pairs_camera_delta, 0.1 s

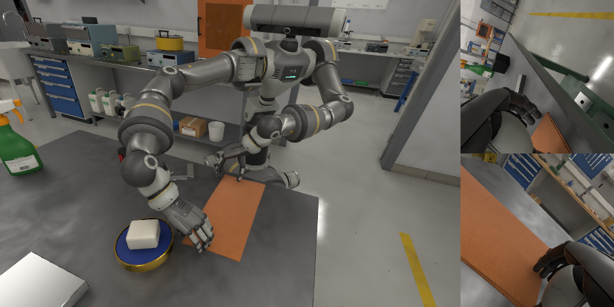R -84 192 505, 0 86 52, 94 17 -29, 48, tips 12 9 104, 17 70 105, 3 70 105, -10 70 102, -23 72 92. L -2 73 703, -16 97 19, 94 21 -27, 48, tips 13 -9 105, 18 -70 105, 3 -69 105, -10 -70 102, -23 -71 91. Camera 453, 6 -84 -53

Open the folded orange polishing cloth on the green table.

R: position x=+0 y=+1 z=+1 grip=+1 thumb thumb_x=+0 thumb_y=-1 thumb_z=+0 index index_x=+0 index_y=+0 index_z=+0 middle middle_x=+0 middle_y=+0 middle_z=+0 ring ring_x=+0 ring_y=+0 ring_z=+0 little little_x=+0 little_y=+0 little_z=+0 | L: position x=-1 y=+2 z=+0 thumb thumb_x=+0 thumb_y=+0 thumb_z=+0 index index_x=+0 index_y=+0 index_z=+0 middle middle_x=+0 middle_y=+0 middle_z=+0 ring ring_x=+0 ring_y=+0 ring_z=+0 little little_x=+0 little_y=-1 little_z=+0
